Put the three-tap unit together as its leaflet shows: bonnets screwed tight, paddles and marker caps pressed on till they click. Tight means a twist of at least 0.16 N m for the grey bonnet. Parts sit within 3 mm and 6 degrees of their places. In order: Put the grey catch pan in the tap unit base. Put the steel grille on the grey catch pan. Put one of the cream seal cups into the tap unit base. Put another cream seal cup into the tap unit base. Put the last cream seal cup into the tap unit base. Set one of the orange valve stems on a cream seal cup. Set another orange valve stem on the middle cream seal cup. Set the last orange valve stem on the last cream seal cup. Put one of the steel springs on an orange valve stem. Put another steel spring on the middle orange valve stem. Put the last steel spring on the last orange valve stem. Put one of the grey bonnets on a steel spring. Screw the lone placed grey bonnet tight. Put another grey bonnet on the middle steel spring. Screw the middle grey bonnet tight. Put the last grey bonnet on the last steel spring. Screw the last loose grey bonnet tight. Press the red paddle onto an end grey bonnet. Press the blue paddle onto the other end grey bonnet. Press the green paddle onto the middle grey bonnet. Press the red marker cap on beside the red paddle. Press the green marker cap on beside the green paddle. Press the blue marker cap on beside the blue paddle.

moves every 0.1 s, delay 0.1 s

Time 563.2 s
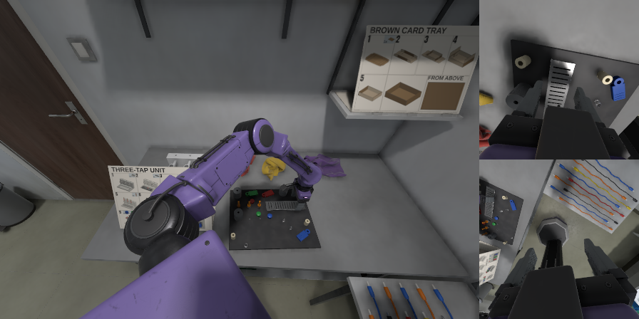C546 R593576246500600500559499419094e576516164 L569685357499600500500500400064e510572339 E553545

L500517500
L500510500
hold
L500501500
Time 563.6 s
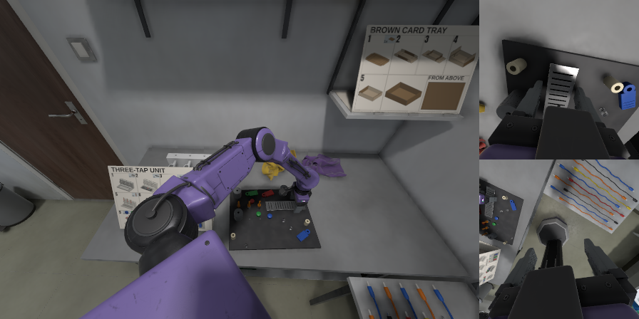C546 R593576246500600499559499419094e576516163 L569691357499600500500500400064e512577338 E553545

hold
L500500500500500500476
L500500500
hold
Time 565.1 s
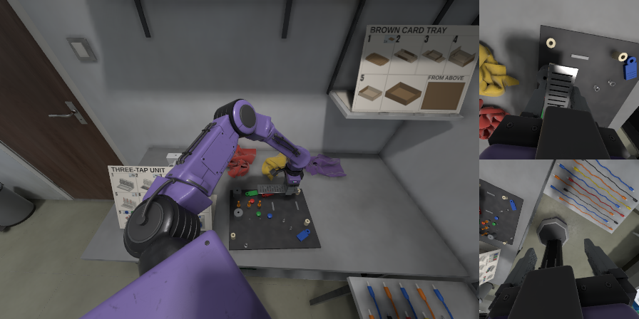C546 R593576246500600499559499419094e576516163 L556670370500600500498500400048e498562345 E553545

L431487527500502501500
L429488522500502501500
L426488517500502501500
L424487513500502501500
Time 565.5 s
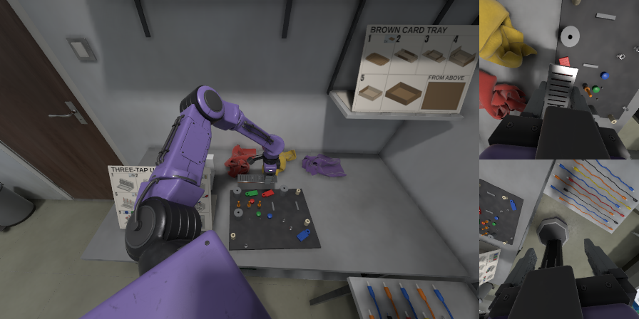C546 R593576246500600499559499419094e576516163 L531665380500600500495500400048e477556350 E553545

L425487510e427497493
L427487508e429502488
L432490505499501501500e440500484
L436492502e460486481
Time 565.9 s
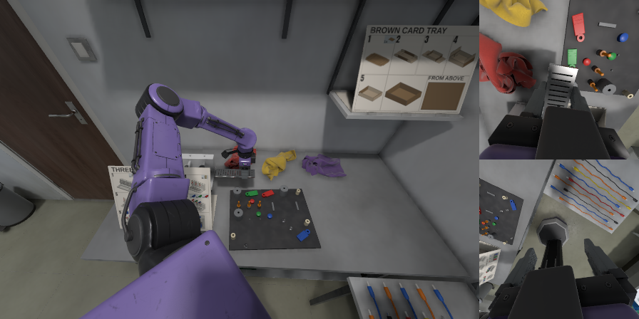C546 R593576246500600499559499419094e577516163 L505660384501600501494501400048e451554348 E553545

L439493501e482471481
L439493502e495464482
L438493504e500466483
L438495504e502472485
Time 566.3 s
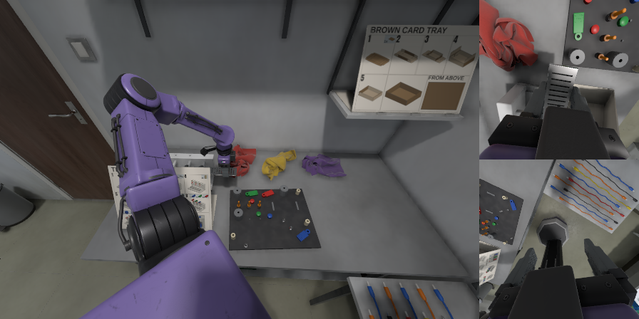C546 R593576246500600499559499419094e576516164 L480658385500600500493500400048e440544340 E553545

L439496503e504477488
L440498502e505482490
L442501502e504488494
L444504501e501495497
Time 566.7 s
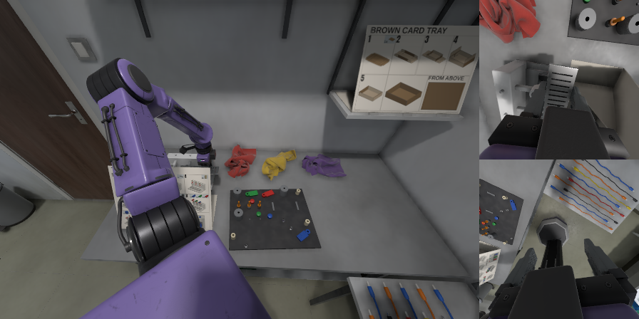C546 R593576246500600499559499419094e577515163 L461657386500600500493500400048e441538336 E553545

L450505500e499499499
L458505500e498501500
L474503500e499501500
L488501500
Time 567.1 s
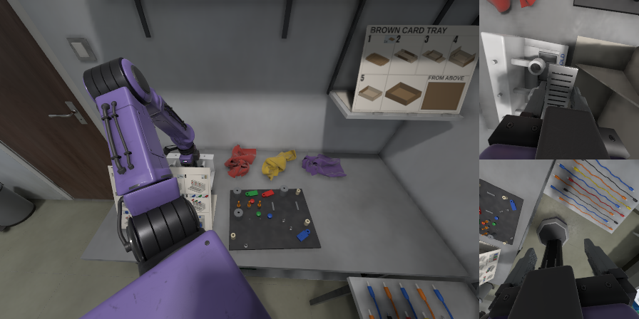C546 R593576246500600499559499419094e577516163 L444659386500600500493500400048e441537335 E553545

hold
hold
hold
hold
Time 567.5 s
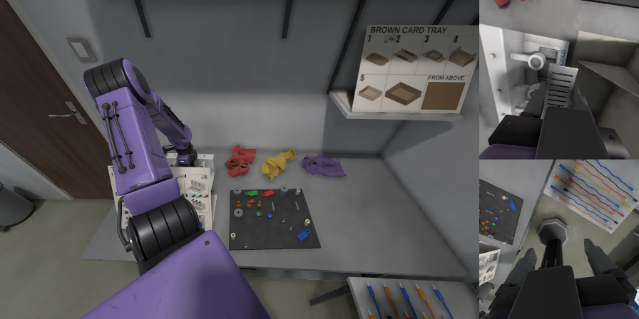C546 R593576246500600499559499419094e576516163 L442659386500600500493500400048e441537336 E553545

hold
L500511500e503507506
L500523500e506514512
L500532500e510520517
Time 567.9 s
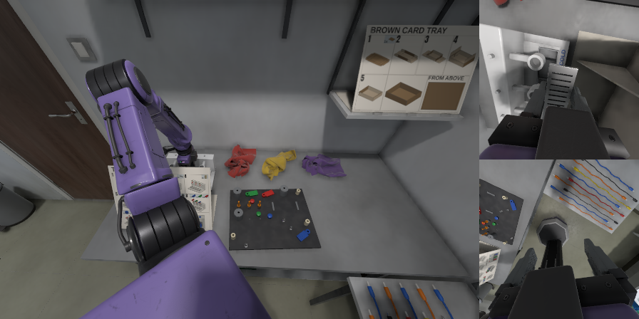C546 R593576246500600500559499419094e577516164 L442661387500600500493500400048e441537336 E553545

L500535500e511522518
L500537501e510525517
L500537502
L500535502501499500500
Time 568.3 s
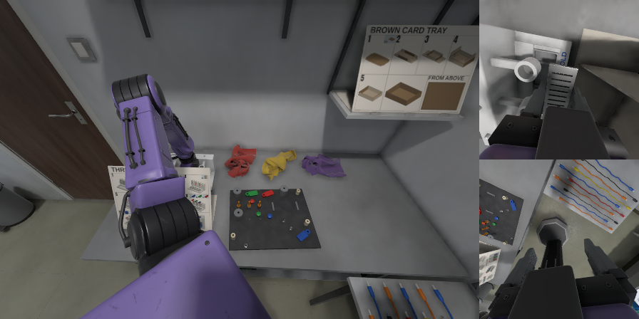C546 R593576246500600499559499419094e576515163 L442674386500600499493499400048e444546342 E553545

L501530502
L501520501
hold
hold
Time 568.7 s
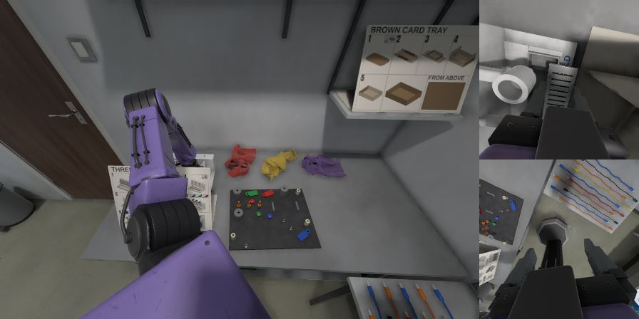C546 R593576246500600500559499419094e577516163 L442684387500600500494500400048e444555346 E553545

hold
hold
hold
L500501509
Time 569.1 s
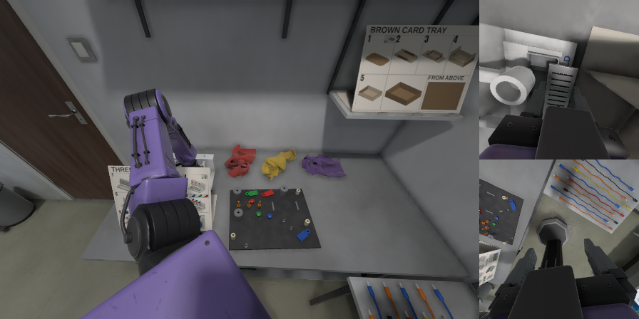C546 R593576246500600500559499419094e576516163 L442684387500600500494500400048e444556346 E553545

L501501519
L502502525
L503503524
L503504517500500499500
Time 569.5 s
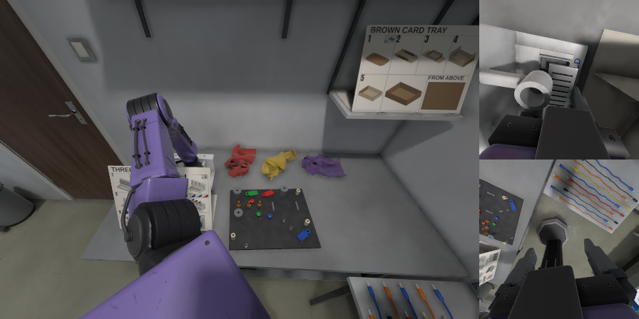C546 R593576246500600500559499419094e576516163 L443685394500600500494500400048e444559347 E553545

L502504508500500498500
L501504502
L500504499500500498500
L500503499500500498500
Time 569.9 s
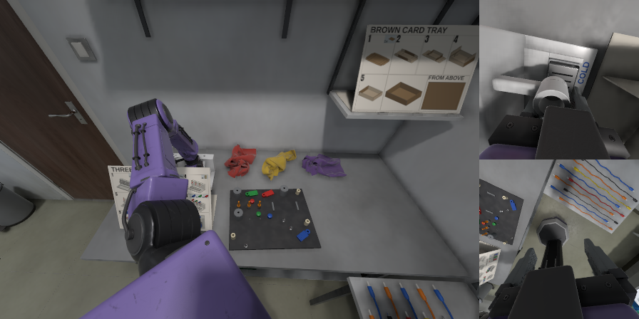C546 R593576246500600500559499419094e576516163 L443686397502600500494500400048e443563348 E553545

hold
hold
hold
L500500500500500500514
L500500500500500500507
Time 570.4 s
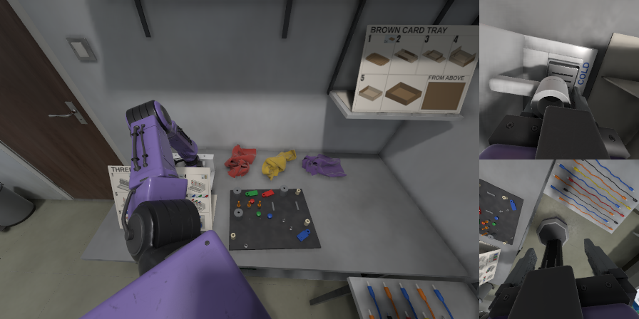C546 R593576246500600499559499419094e576516163 L443687397503600500494500400048e442564347 E553545

hold
hold
L500498500
L500488499
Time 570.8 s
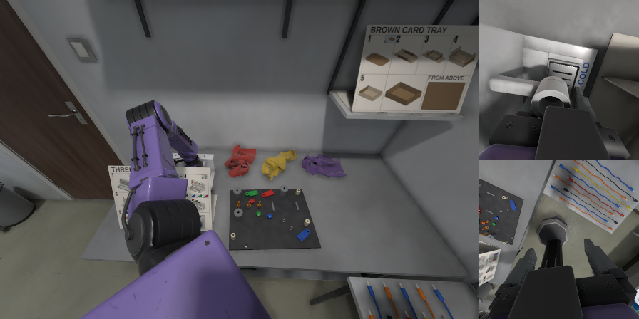C546 R593576246500600499559499419094e576516163 L443687397503600500494500400055e441564347 E553545

L500477499500500501500
L499468497500500502500
L499463496500500503500
L499459496
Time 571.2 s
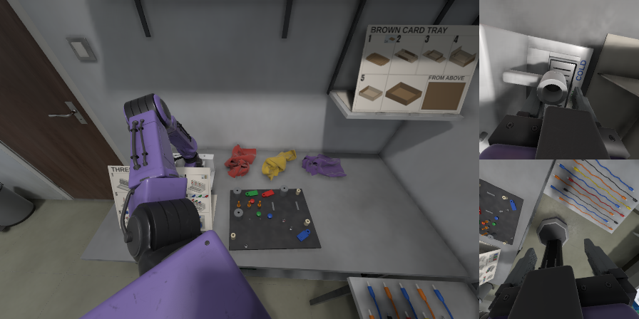C546 R593576246500600499559499419094e577516163 L444680396502600500494500400055e443558346 E553545

L500455498500500502500
L503453501
L509454505499500501483
L527466515499499500500e521483497
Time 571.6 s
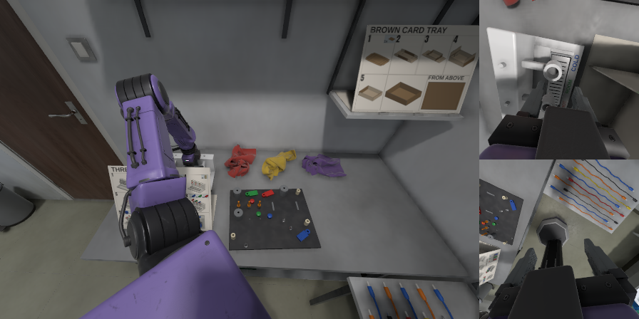C546 R593576246500600499559499419094e576515163 L444662396500600501494501400055e448542341 E553545

L547481523499498500500
L564494526499497500500
L572499523499496500500
L575501517500496500500
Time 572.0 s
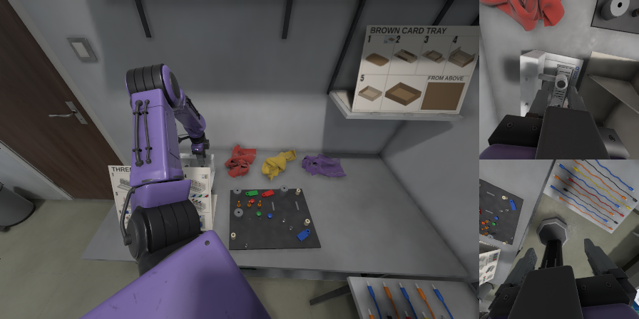C546 R593576246500600500559499419094e577516164 L458655403499600500496500400038e456541343 E553545

L575502509501496499500
L575504501501496499500
L575505494500496499500
L574506488500496500500
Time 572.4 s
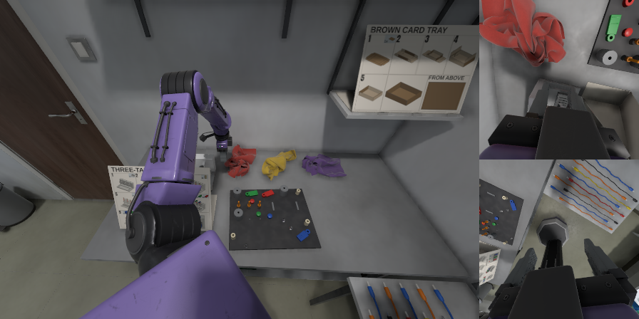C546 R593576246500600499559499419094e576515163 L485656406499600500501500400038e472545346 E553545

L573507483500496500500
L572509477500496499500
L571510473500496499500
L570511472500496499500
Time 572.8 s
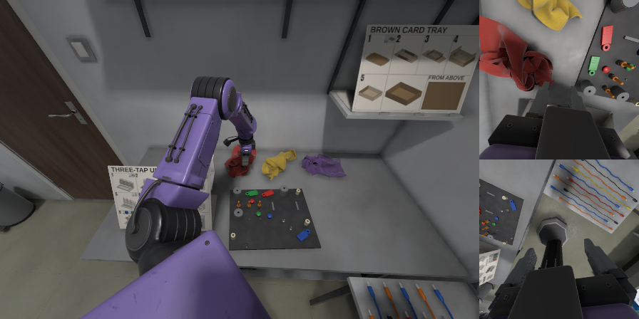C546 R593576246500600499559499419094e576515163 L511659401499600499506500400038e488547344 E553545

L570511472500496500500
L570512472500496500500
L570513471500496499500
L569514472500496499500
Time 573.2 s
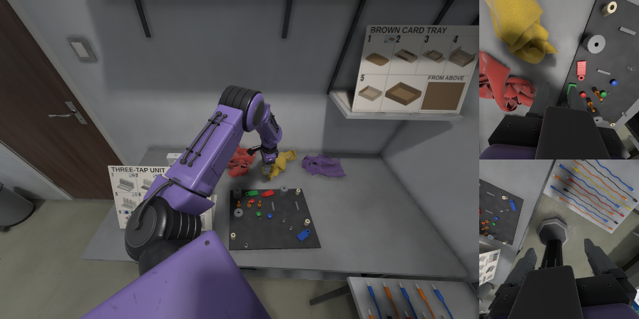C546 R593576246500600499559499419094e576516163 L537663390499600499512500401038e504551338 E553545

L568515473500496499500
L569519476501496500500
L567523479501496500500
L555526485500497499500
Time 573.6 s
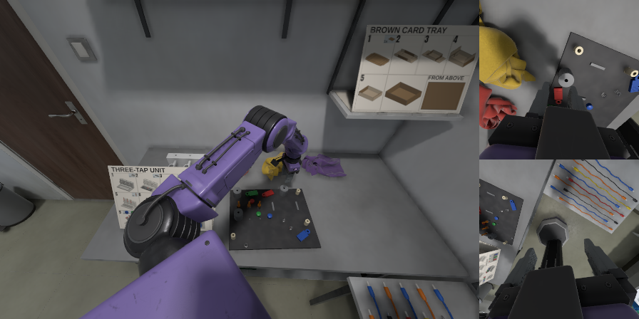C546 R593576246500600500559499419094e576516164 L565670379499600500518500402038e520567330 E553545

L538525492500498499500
L520517497
hold
hold
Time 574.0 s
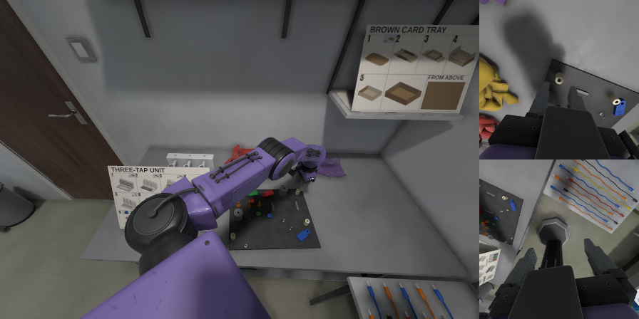C546 R593576246500600499559499419094e576515163 L577677375499600499520499402038e522582327 E553545

hold
hold
L499511501
L498521501
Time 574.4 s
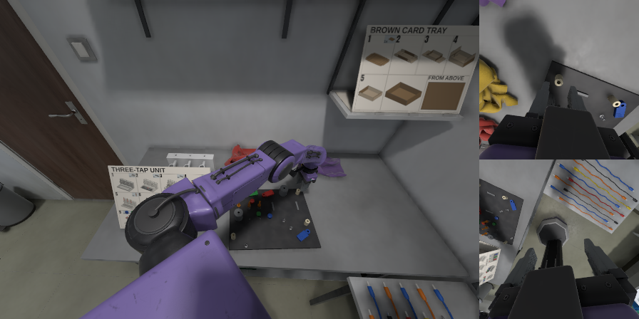C546 R593576246500600500559499419094e576516164 L578678376499600500520500402038e523582327 E553545

L498527501
L500523501
L500516500
L500509499
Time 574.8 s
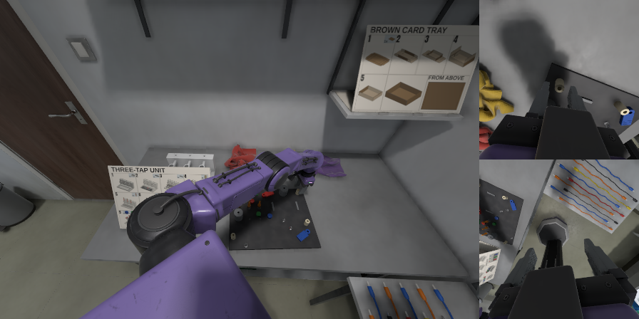C546 R593576246500600499559499419094e576516163 L577686376499600499520500402038e521594326 E553545

L500504500
hold
hold
hold
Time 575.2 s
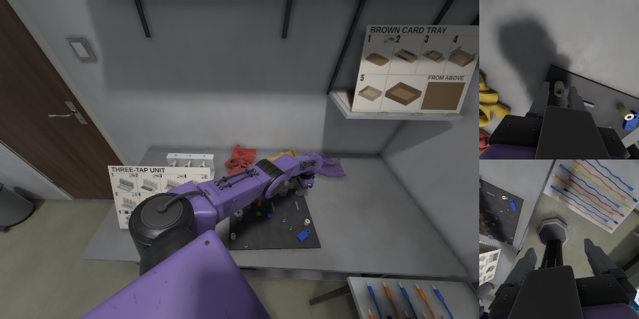C546 R593576246500600500559499419094e576516164 L577688376499600500520500402038e520599326 E553545

hold
L500500500500500500473
hold
hold
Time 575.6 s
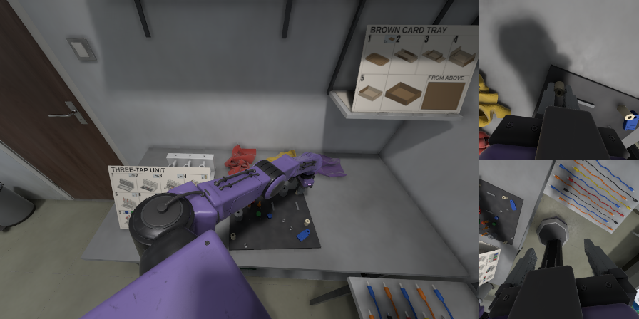C546 R593576246500600500559499419094e576516164 L578688376500600500520500402019e520599326 E553545

hold
hold
hold
L498487501500499500500
L494473502
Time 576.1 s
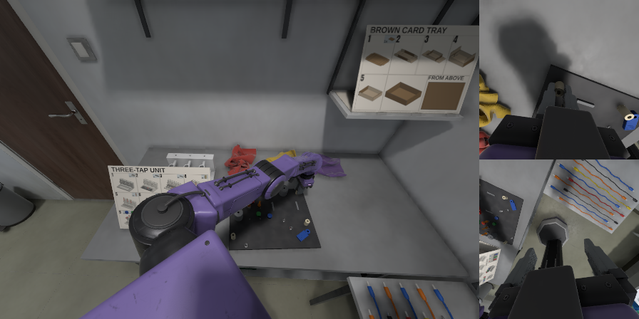C546 R593576246500600499559499419094e576516164 L577688376499600500520500402018e520599325 E553545

L481457507500496500500
L464451510500493500500e496417510
L449452516500491500500e486424511
L439459519499489501500e478437510
